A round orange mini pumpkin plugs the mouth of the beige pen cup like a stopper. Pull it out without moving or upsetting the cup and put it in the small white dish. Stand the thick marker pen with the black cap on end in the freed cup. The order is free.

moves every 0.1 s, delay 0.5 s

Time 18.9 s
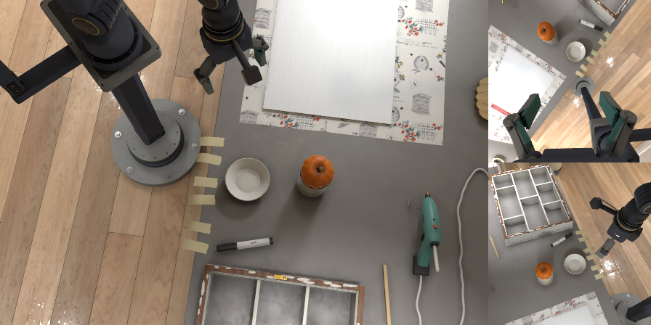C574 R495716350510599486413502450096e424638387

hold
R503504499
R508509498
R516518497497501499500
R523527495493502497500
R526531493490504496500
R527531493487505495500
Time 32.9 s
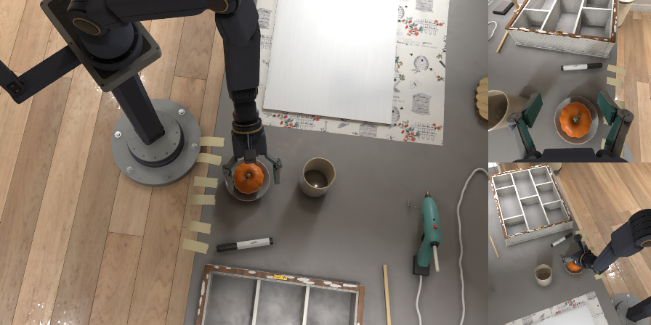C574 R506786313504570429400504498085e492674368

R506505482507528497500
R506505482506528498500
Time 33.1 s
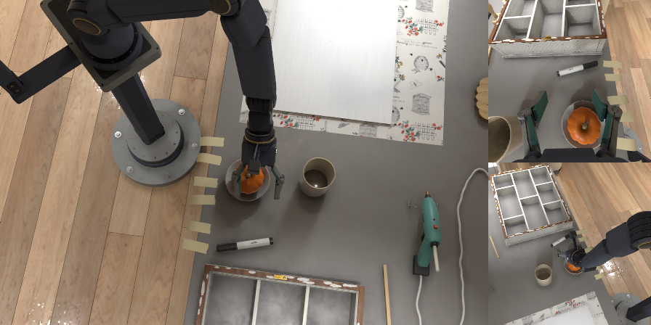C574 R508787309491574433402506519067e493675366

R506507482506528498500
R506509482506528497500
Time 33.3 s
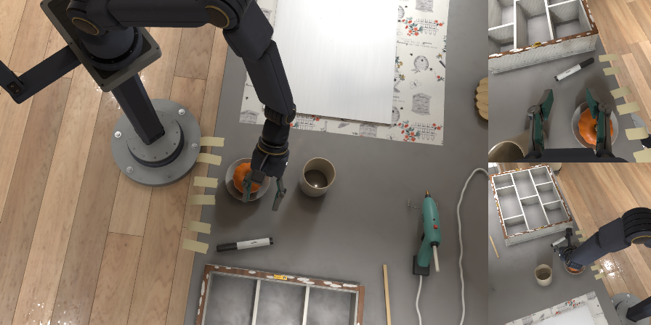C574 R510787305479577439409507540049e492678359

R506513479505527497500
R505517477504523497500
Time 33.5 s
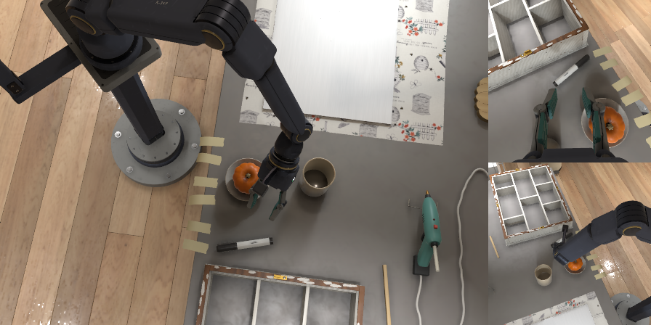C574 R511789301468580450420506560045e491682352

R502519482502514498500
R499518489500505499500
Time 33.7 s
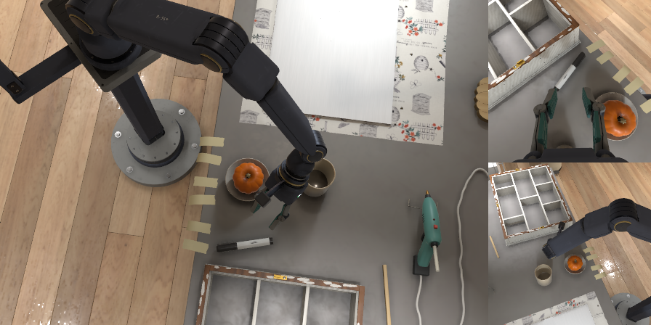C574 R512790297460583461435504576045e490689345

R499511495500501499500
R500503498
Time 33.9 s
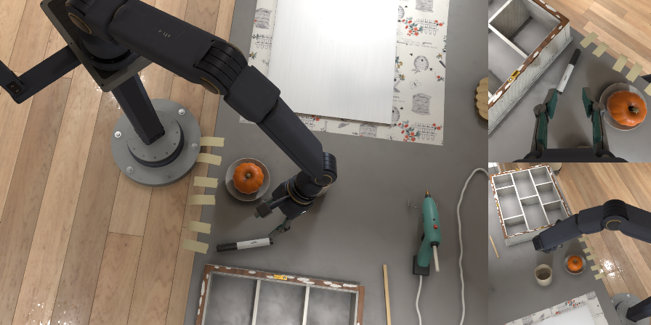C574 R513793293454585474453501588045e490699339

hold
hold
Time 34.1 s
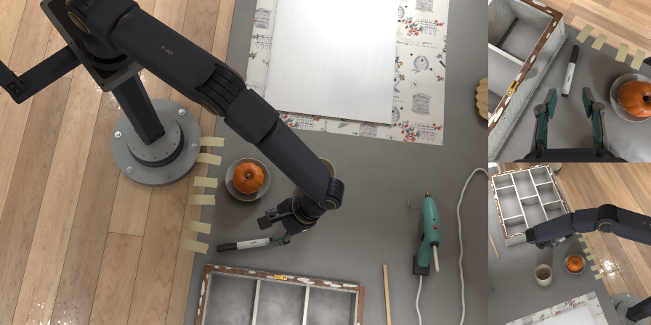C574 R514797289453586482464499593045e490708336

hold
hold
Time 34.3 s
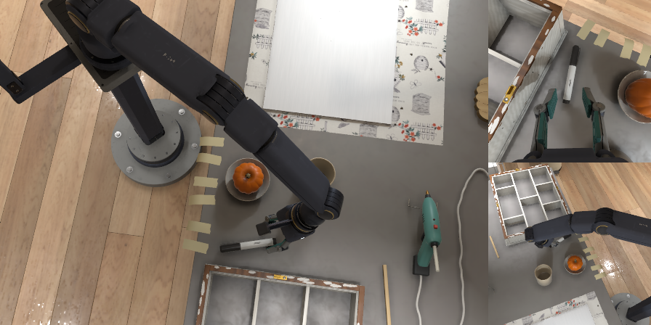C574 R513800288453587483465499594045e489711335

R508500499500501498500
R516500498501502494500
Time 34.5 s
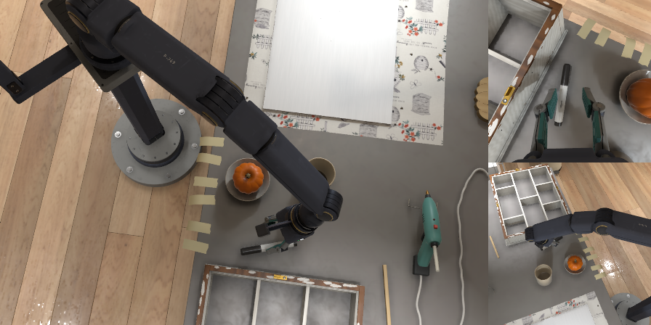C574 R514800287453587483465499594045e489711335

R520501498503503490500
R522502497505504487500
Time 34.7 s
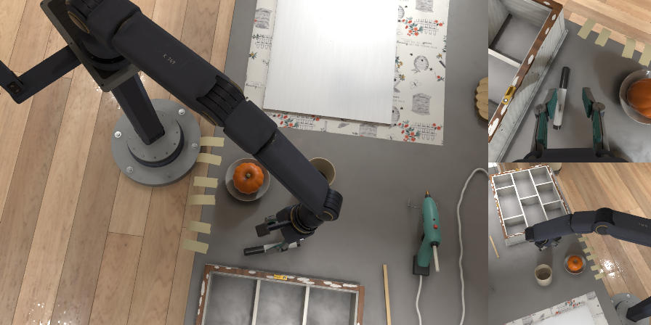C574 R514800287453587483465500594045e489711335

R524504496505505485500
R523508497504505485500
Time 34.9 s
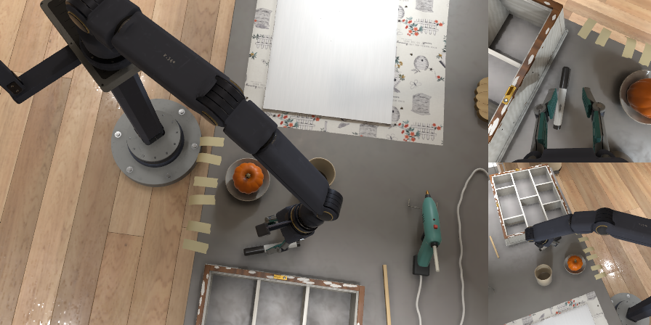C574 R515800287454587483466500594045e489712335

R516514498502503491500
R509519499
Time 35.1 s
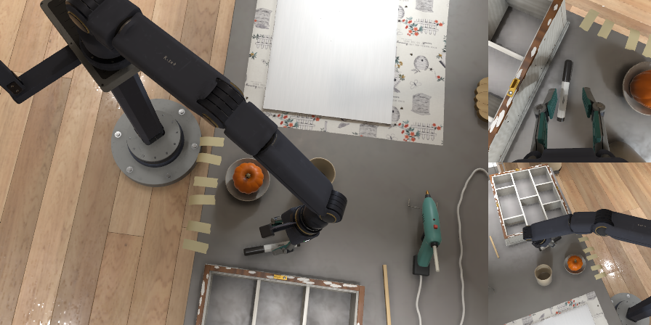C574 R519800287460591486468500595045e489714334

R504517499500500499500
R501512499
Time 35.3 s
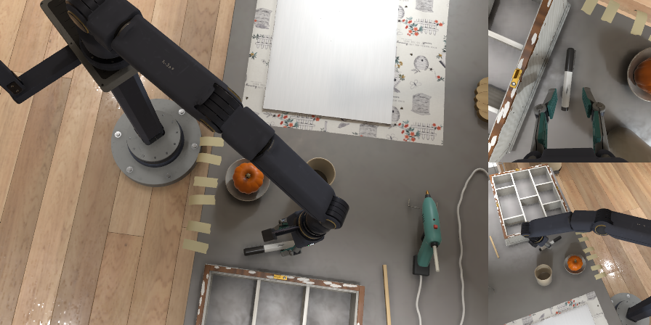C574 R525801286470595491471500596045e488716332

R500506499
hold
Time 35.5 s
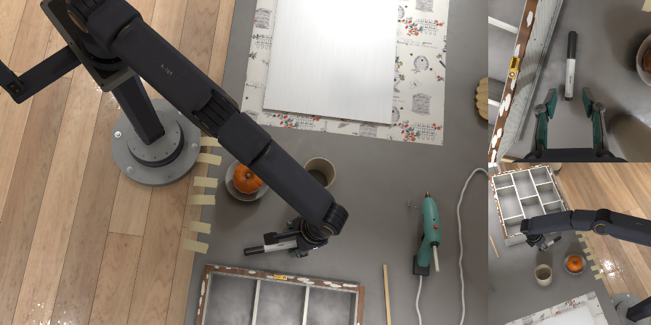C574 R529803285477597494474500597045e487720332

hold
R500500500500500500460
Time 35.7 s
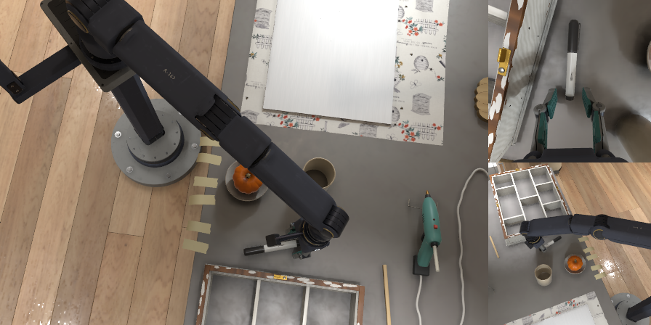C574 R529807285478597494474500597045e487726333

R500500500500500500460
R500500500500500500460
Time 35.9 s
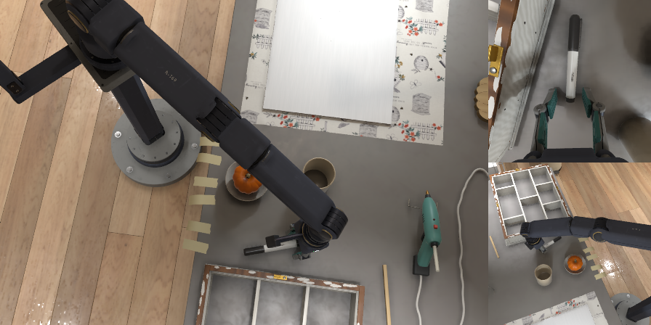C574 R529809285478597494474500597045e487728333

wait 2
R500500500500500500460
R500500500500500500465
hold
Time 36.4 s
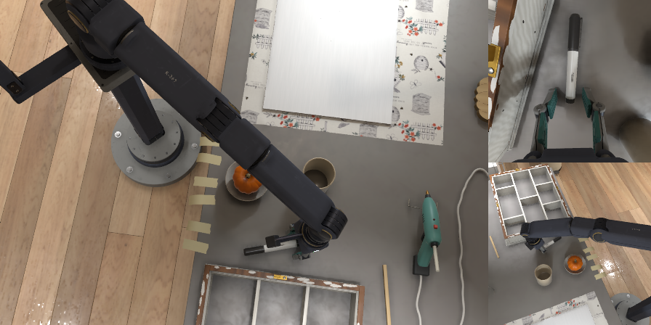C574 R529809285478597494474500597045e487728333

hold
hold
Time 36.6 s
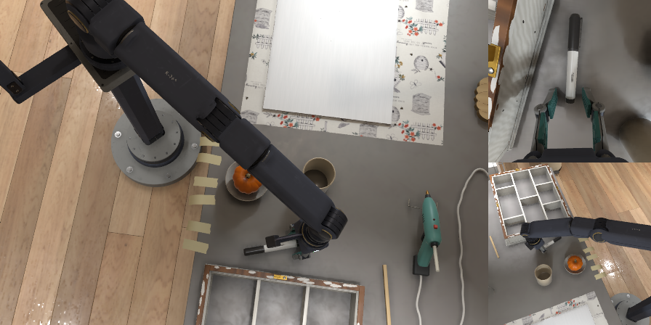C574 R529809285478597494474500597039e487728333

hold
hold
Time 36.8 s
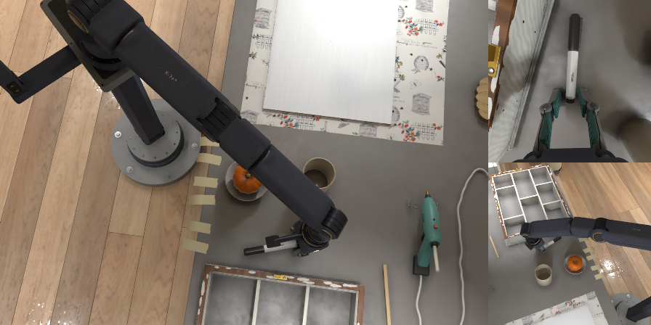C574 R529809285478597494474500597023e487728333

R500493500
R501483500
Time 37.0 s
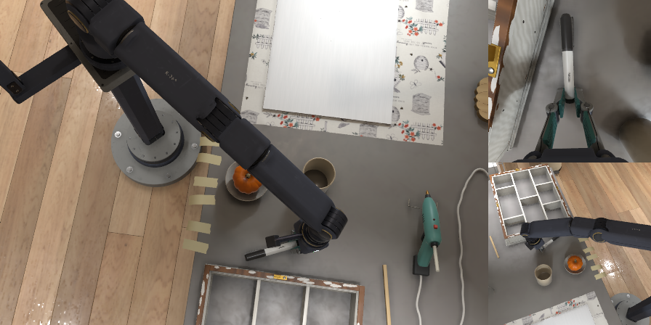C574 R529809285478597494474500597017e487728333

R501473501499504500500
R501465502497510500500
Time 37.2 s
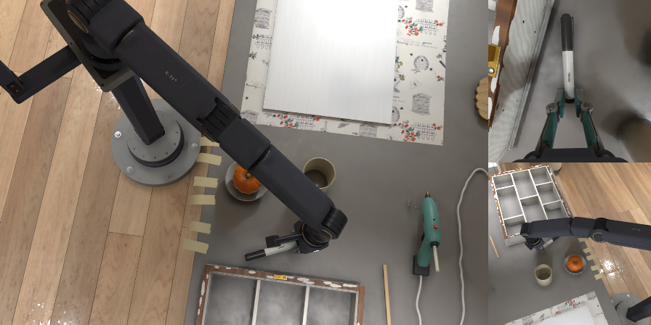C574 R529809285478597494474500597016e487728333

R501460503494521501500
R501459505489531501500
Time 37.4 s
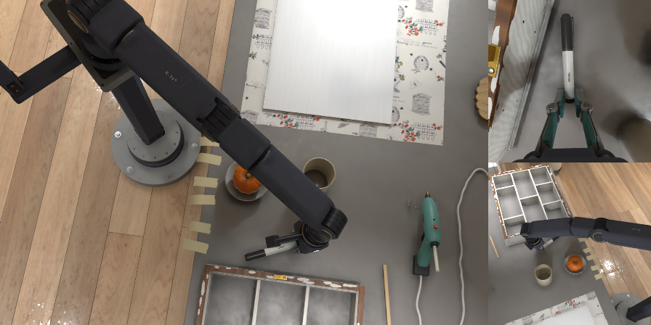C574 R529809285478597494474500597016e487726333

R502459504483534502500
R502460504478532504500
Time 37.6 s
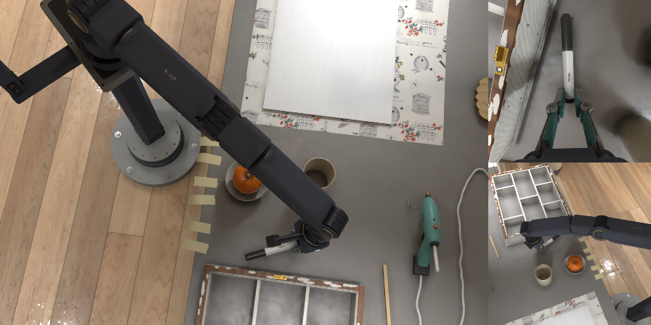C574 R530804285478597494475501597016e487720332

R502460505472527502500
R503460506467521498500
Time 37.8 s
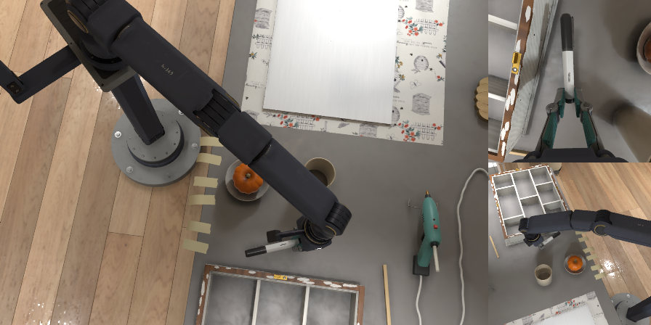C574 R530796285478597493485504599016e488712333

R504460507465516492500
R505461510466513486500e503457548
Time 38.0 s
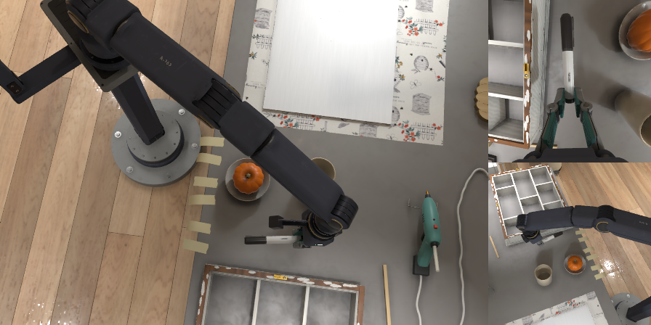C574 R530786287475596489511515598016e489705336

R506465514469510479500
R507470518471507474500
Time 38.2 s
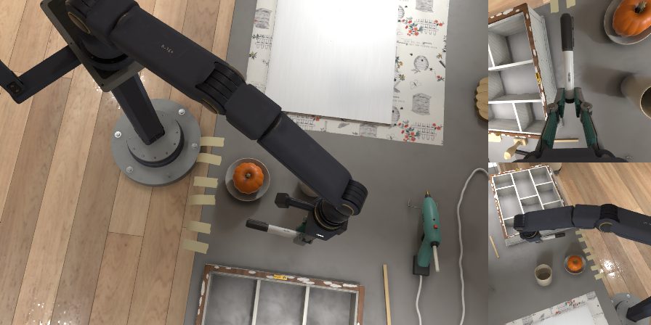C574 R531778287468592478532533589016e492697343

R508477522475504469500
R510485525480502467500
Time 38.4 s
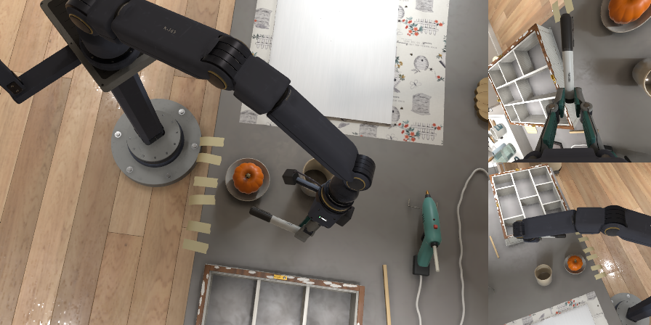C574 R532769289467585459546553572016e494687353

R509492524487502469500
R508497521492502473500e500503538
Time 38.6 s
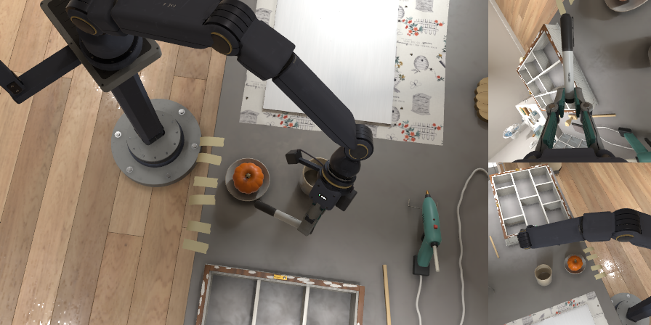C574 R533760291473576441559562552016e494678364

R508499520494502475500e496496516
R510501527496501476500e493491504
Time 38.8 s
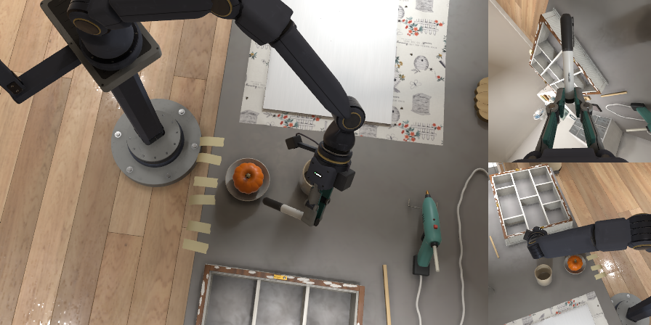C574 R535754296486566426573557537016e493672378

R513503535497499478500e493491501
R512507530498499486500e497496499
